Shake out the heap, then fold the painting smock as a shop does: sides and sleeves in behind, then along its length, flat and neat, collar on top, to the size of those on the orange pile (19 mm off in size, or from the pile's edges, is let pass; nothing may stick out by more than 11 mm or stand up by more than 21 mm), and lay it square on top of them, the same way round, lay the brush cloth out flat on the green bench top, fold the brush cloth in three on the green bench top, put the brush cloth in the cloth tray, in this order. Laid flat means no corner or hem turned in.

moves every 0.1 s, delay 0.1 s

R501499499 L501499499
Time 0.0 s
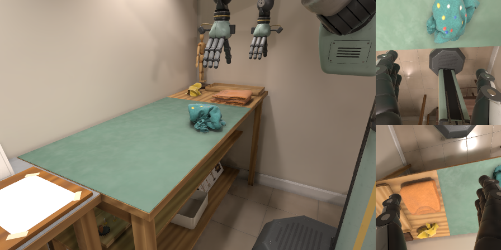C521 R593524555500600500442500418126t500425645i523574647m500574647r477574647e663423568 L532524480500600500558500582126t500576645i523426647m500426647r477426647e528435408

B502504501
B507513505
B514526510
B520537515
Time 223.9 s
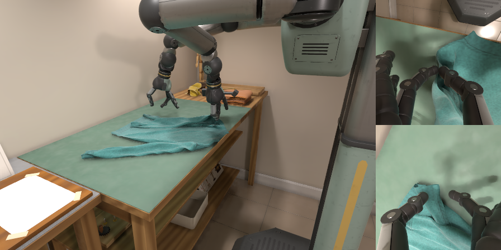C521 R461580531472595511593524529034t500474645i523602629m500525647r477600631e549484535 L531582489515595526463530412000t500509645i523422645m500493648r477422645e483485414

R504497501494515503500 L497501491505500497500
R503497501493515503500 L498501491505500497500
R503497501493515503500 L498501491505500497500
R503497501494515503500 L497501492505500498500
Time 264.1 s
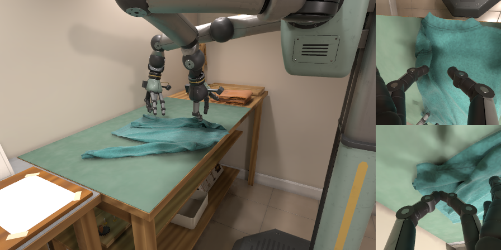C521 R453583516481597484563500422000t500496644i523586641m500505647r477587641e537494506 L514573468516594530455534418031t500525645i523398630m500476646r477398630e476478383

B499526501
B499513501
hold
hold
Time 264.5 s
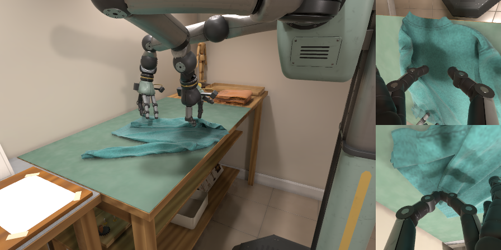C521 R447583505481597485563500423000t500496644i523586641m500505647r477587641e532494497 L508573457517594531455535418031t500525645i523398630m500476646r477398630e471478373

hold
hold
hold
hold
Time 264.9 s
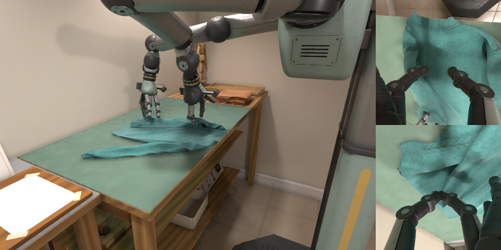C521 R449583508481597484563500422000t500496644i523586641m500505647r477587641e532494498 L510573460517594530455534418031t500525645i523398630m500476646r477398630e471478374

hold
hold
hold
hold
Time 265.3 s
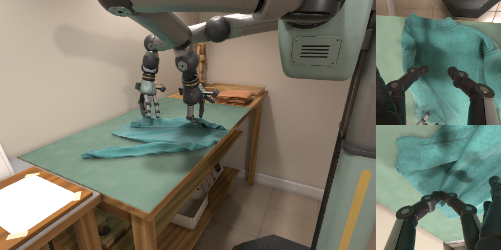C521 R448583507481597485563500423000t500496644i523586641m500505647r477587641e532494497 L509573459517594530455535418031t500525645i523398630m500476646r477398630e471478373

hold
R511499499t500514492i500501499m500475484r500501499e506500520 L494498499499501502500t500502500m500498501
R515494501501498500500t500502497i500507496m500489492r500506496 L488497499498503503500
R515489505501497501500t500485500i500511492m500510498r500512492 L487497500498504503500m500498500
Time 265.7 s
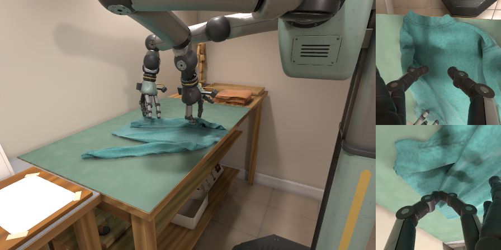C521 R449583507481597485563500422000t500496644i523586641m500505647r477587641e533494501 L508573459516594530454534418031t500525645i523398630m500476646r477398630e471477374

R516491503501498501500t500480501i500512492m500520500r500513491 L486497499498503504500
R518492502501498501500t500480501i500510492m500520501r500511492 L483497498498504505500
R523489502502496500500t500486501i500507495 L475496499496506506500
R529486504503495500500i500504497 L467495499495508508500
